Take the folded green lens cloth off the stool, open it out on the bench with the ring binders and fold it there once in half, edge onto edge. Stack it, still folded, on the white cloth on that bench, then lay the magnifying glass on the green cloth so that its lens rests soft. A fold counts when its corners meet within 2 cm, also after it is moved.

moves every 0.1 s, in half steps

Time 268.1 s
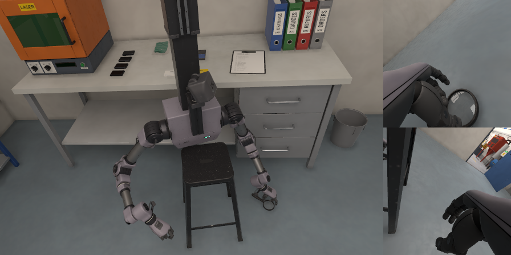C542 R431843419500600500589500455039t515520624i523573626m505574626r489540566l473538560e368792495 L602925510502600499406502533051t515494625i525405626m505450624r489460565l473462559e561807558

Lt500501499i500501499r500500501l500500501
Li500503499
Lt500494500i499505500
Lt500493500i499506500
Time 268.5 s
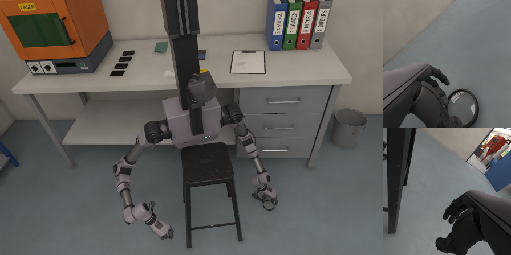C542 R431843419500600500589500455039t515520624i523573626m505574626r489540566l473538560e368792495 L602925510502600499406502533046t515491624i524409625m505450626r489460566l473462559e561807558

Lt500493500i499506500
Lt500493500i499506500
Lt500494500i499506500
Lt500494500i499506500
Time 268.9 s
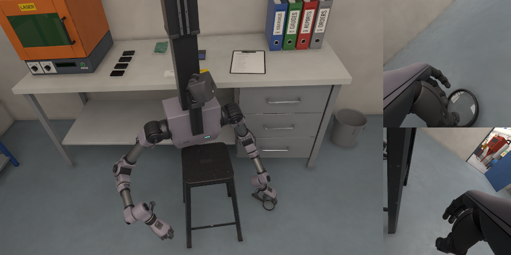C542 R431843419500600500589500455039t515520624i523573626m505574626r489540566l473538560e368792495 L602925510502600499406502533034t515483624i524417625m505450626r489460566l473462559e561807558

Lt500494500i499505500
Lt500494500i500505500
Lt500494500i500505500
Lt500494500i500505500
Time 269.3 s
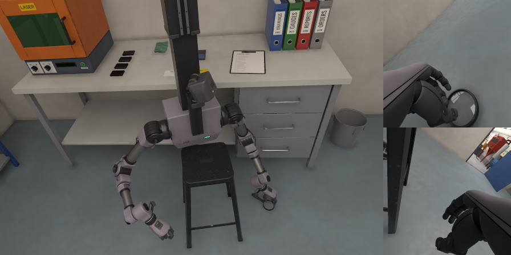C542 R431843419500600500589500455039t515520624i523573626m505574626r489540566l473538560e368792495 L602925510502600499406502533024t515476625i523424625m505450626r489460566l473462559e561807558

Lt500494500i500505500
Lt500495500i500504500
Lt500495500i500504500
Lt500495500i500504500
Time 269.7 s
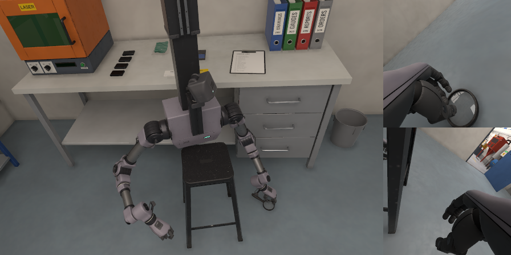C542 R431843419500600500589500455039t515520624i523573626m505574626r489540566l473538560e368792495 L602925510502600499406502533015t515469625i523429625m505450626r489460566l473462559e561807558

Lt500495500i500504500
Lt500495500i500504500
Lt500495500i500504500
Lt500495500i500504500
